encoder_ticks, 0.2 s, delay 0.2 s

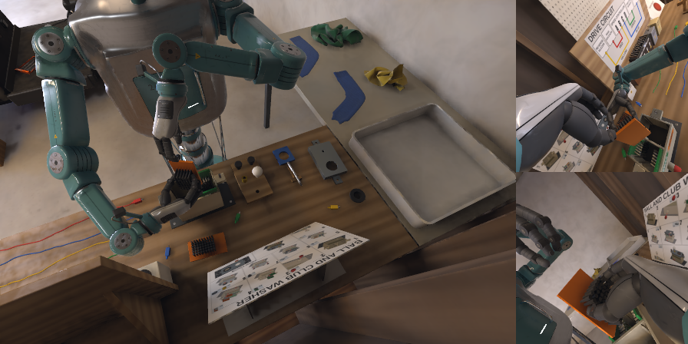R joints 56 20 -56 50 140 -92 -11, 425 -57 242, -87 49 -1, 49 87 0, 42, tips 14 17 124, 21 74 125, 4 74 125. L joints 93 14 -71 116 61 -94 66, 405 -42 363, 1 0 -100, -87 50 -1, 33, tips 15 -23 124, 21 -71 125, 4 -71 125. Torso joints 369. Base. Camera 831 3 863, -47 21 -86, 40 92 0
2680,2279,1416,2613,3646,1000,1921,42,14,17,124,21,74,125,4,74,125,3106,2207,1244,3363,2745,979,2795,33,15,-23,124,21,-71,125,4,-71,125,369,0,0,2048

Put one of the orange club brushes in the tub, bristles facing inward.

2679,2277,1418,2612,3646,1006,1920,27,18,53,114,20,51,119,4,60,121,3106,2208,1245,3363,2745,979,2794,33,15,-23,124,21,-70,125,4,-71,125,369,0,0,2048
